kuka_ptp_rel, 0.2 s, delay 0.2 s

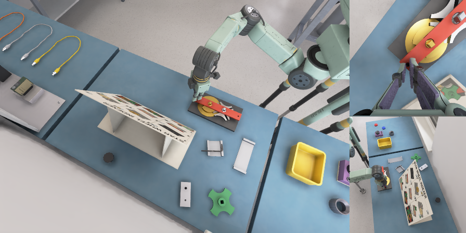R joints 42 105 -78 98 -73 99 -140, 716 85 62, -1 1 -100, -33 94 1, 8. Torso joints 571. Base. Camera 823 506 776, -1 -40 -92, -100 -2 2

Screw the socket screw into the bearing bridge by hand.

PTP_REL {A1 0.59, A2 0.78, A3 -0.46, A4 0.65, A5 0.27, A6 -1.01, A7 8.51}
GRIP(7.4)
